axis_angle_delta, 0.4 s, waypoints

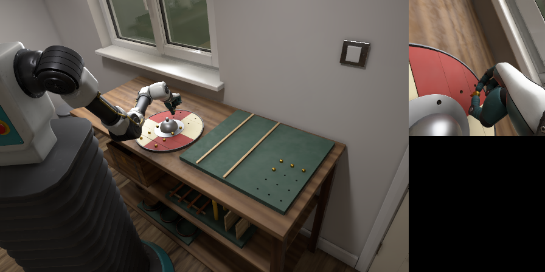R 571 -348 49, 4 -21 -98, 100 -3 5, 3, tips 18 33 107, 18 57 108, 7 45 63, -10 43 56, -22 41 51. Base. Camera -663 -584 814, 79 7 -60, 0 -99 -11

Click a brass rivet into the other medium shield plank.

position: 0.8 1.3 -0.9; rotation: 0.20 -0.57 0.80 0.8; gripper: 0.0; thumb: 0.1 0.6 -0.4; index: 0.1 -0.7 -0.4; middle: 0.0 -0.1 0.1; ring: 0.0 0.0 0.0; little: 0.0 0.0 0.0
base: 0.0 0.0 0.0
